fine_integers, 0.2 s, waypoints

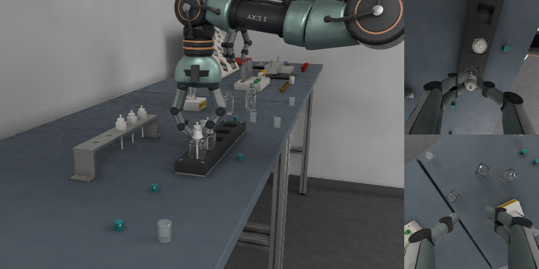R 557 -331 1013, 0 0 -100, 31 95 0, 45, tips 0 -32 145, 12 30 146, -12 30 147. L 394 280 934, 1 0 -100, -96 -29 0, 12, tips 0 16 145, 12 -13 146, -12 -14 146. Base. Camera 20 1018 1164, 43 -86 -28, -90 -44 0
55669,-33114,101258,-4887,-31030,48,4469,0,-3152,14529,1151,3020,14642,-1151,3034,14660,39444,27998,93403,-25226,18707,-87,1216,0,1582,14511,1151,-1294,14593,-1151,-1395,14596,0,0,0

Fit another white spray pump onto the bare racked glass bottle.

55696,-33076,101256,-4887,-31028,59,4490,0,-3175,14524,1151,2951,14634,-1152,3043,14654,39522,28078,93330,-19737,24455,-72,0,0,-102,13810,1151,46,14036,-1152,-47,14031,-5,4,-2
